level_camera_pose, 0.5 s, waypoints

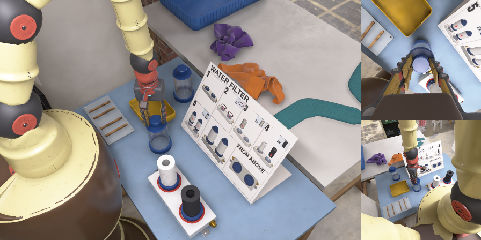R -150 968 763, 0 100 -1, 99 0 -10, 43. Camera 1134, -5 79 61, 100 6 0
R462742441500600499599500490043

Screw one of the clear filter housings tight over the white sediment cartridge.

R463726439500600499600500493033
